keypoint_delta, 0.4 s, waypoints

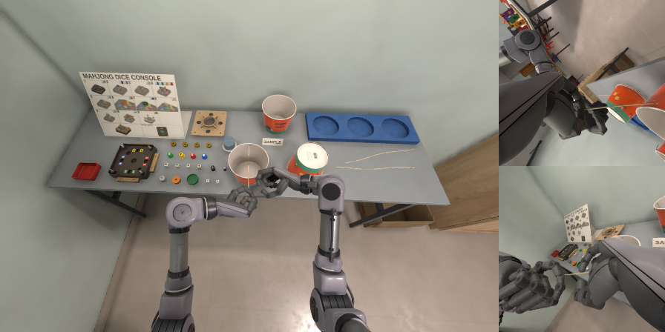R 32 586 223, -83 40 -40, -42 4 91, 4, tips 15 33 109, 22 60 110, 5 43 74, -11 40 66, -27 38 60. L 13 563 208, 63 14 77, -68 -37 63, 0, tips 15 -41 108, 21 -49 109, 5 -45 63, -12 -43 56, -28 -40 51. Base. Head 0 62. Camera 1596, 0 88 47, 100 0 0

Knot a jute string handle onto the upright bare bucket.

R457496520540506455522497453t500499500i500501500m500500500r500500500l500500500 L500500500t502494497i499506496m500500500r500500500l500500500 B500500500
